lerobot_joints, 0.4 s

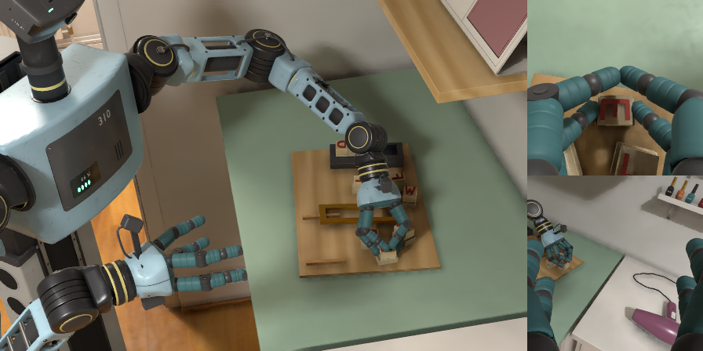R joints 12 33 9 132 -90 61 -131, 465 -137 361, 53 85 -7, 83 -49 28, 112, tips 19 -66 131, 19 66 131, -19 66 131, -19 -66 131. L joints 49 66 -67 88 109 -38 40, 565 275 53, 46 -55 -70, -77 -64 0, 0, tips 19 10 127, 19 -3 124, -19 -21 131, -19 21 131. Torso joints 704. Base. Camera 996 -805 1141, -43 66 -61, 87 49 -8
{"right_j1.pos": 12.2, "right_j2.pos": 33.4, "right_j3.pos": 9.0, "right_j4.pos": 131.5, "right_j5.pos": -90.4, "right_j6.pos": 60.9, "right_j7.pos": -130.6, "right_grip.pos": 100, "right_thumb_x.pos": 18.6, "right_thumb_y.pos": -65.8, "right_thumb_z.pos": 131.2, "right_index_x.pos": 18.6, "right_index_y.pos": 65.7, "right_index_z.pos": 131.2, "right_middle_x.pos": -18.6, "right_middle_y.pos": 65.7, "right_middle_z.pos": 131.2, "right_ring_x.pos": -18.6, "right_ring_y.pos": -65.7, "right_ring_z.pos": 131.2, "left_j1.pos": 49.1, "left_j2.pos": 65.9, "left_j3.pos": -66.7, "left_j4.pos": 88.2, "left_j5.pos": 109.1, "left_j6.pos": -38.3, "left_j7.pos": 40.3, "left_grip.pos": 0, "left_thumb_x.pos": 18.6, "left_thumb_y.pos": 9.9, "left_thumb_z.pos": 126.6, "left_index_x.pos": 18.6, "left_index_y.pos": -3.4, "left_index_z.pos": 124.3, "left_middle_x.pos": -18.6, "left_middle_y.pos": -21.0, "left_middle_z.pos": 130.5, "left_ring_x.pos": -18.6, "left_ring_y.pos": 21.4, "left_ring_z.pos": 130.6, "t1.pos": 704.2, "forward.pos": 0.0, "left.pos": 0.0, "turn_left.pos": 0.0}

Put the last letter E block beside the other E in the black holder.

{"right_j1.pos": 12.2, "right_j2.pos": 33.4, "right_j3.pos": 9.1, "right_j4.pos": 131.6, "right_j5.pos": -90.4, "right_j6.pos": 60.9, "right_j7.pos": -130.6, "right_grip.pos": 100, "right_thumb_x.pos": 18.6, "right_thumb_y.pos": -65.8, "right_thumb_z.pos": 131.2, "right_index_x.pos": 18.6, "right_index_y.pos": 65.7, "right_index_z.pos": 131.2, "right_middle_x.pos": -18.6, "right_middle_y.pos": 65.7, "right_middle_z.pos": 131.2, "right_ring_x.pos": -18.6, "right_ring_y.pos": -65.7, "right_ring_z.pos": 131.2, "left_j1.pos": 52.3, "left_j2.pos": 69.3, "left_j3.pos": -65.5, "left_j4.pos": 92.6, "left_j5.pos": 107.6, "left_j6.pos": -41.5, "left_j7.pos": 45.5, "left_grip.pos": 0, "left_thumb_x.pos": 18.6, "left_thumb_y.pos": 8.3, "left_thumb_z.pos": 125.9, "left_index_x.pos": 18.6, "left_index_y.pos": -1.1, "left_index_z.pos": 123.2, "left_middle_x.pos": -18.6, "left_middle_y.pos": 0.9, "left_middle_z.pos": 121.5, "left_ring_x.pos": -18.6, "left_ring_y.pos": 0.6, "left_ring_z.pos": 122.5, "t1.pos": 704.2, "forward.pos": -0.2, "left.pos": 0.0, "turn_left.pos": 0.0}
